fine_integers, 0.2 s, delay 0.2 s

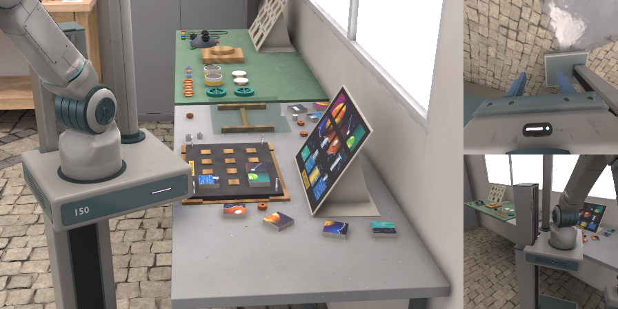R 269 -362 118, 0 0 -100, -100 0 0, 61. Base. Camera 1440 -405 822, -79 46 -41, 50 87 0
26904,-36233,11755,22183,-22233,4,6105,0,0,0

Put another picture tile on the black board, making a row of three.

26889,-36222,11762,22179,-22234,8,6105,12,-1,1651
